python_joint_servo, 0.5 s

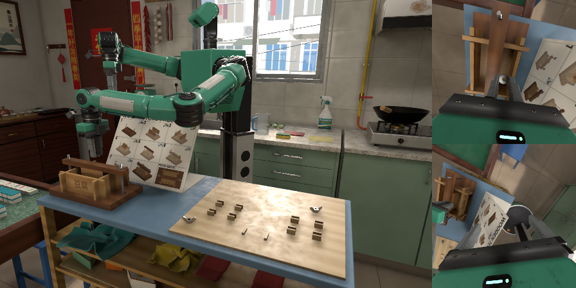R joints 105 27 -88 102 -76 95 -83, 537 -59 371, 0 -1 -100, -34 -94 1, 110. L joints 70 31 -71 82 -108 96 -8, 670 181 155, -1 0 -100, -83 -56 1, 21. Torso joints 750. Base. Camera 825 1280 476, -51 -82 -27, -85 53 0
right.servo_j([1.826, 0.466, -1.541, 1.784, -1.324, 1.667, -1.457])
right.gripper.move(0.110)
left.servo_j([1.221, 0.543, -1.236, 1.439, -1.884, 1.675, -0.143])
left.gripper.move(0.021)
torso.move(0.750)
base.move(0.000, 0.000, 0.000)

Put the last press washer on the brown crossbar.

right.servo_j([1.827, 0.466, -1.541, 1.785, -1.324, 1.666, -1.456])
left.servo_j([1.333, 0.243, -1.260, 0.990, -1.904, 1.644, -0.276])
left.gripper.move(0.000)
